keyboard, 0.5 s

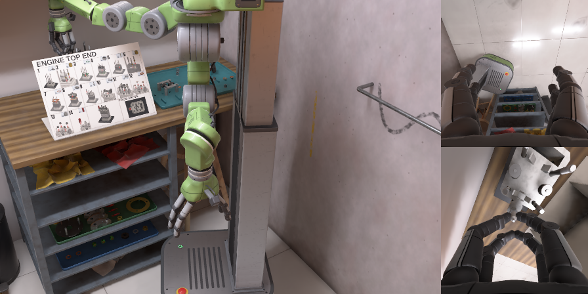R -629 770 1901, 1 100 0, 90 -1 -43, 4, tips 18 -11 146, 18 9 146, -18 5 145, -18 -5 145. L -34 857 972, 0 100 0, -89 0 -46, 126, tips 18 74 147, 18 -74 147, -18 -74 147, -18 74 147. Base. Camera 1782, 1 54 84, 100 -2 0

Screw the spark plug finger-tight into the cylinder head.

R> a9 w15 e59 x4
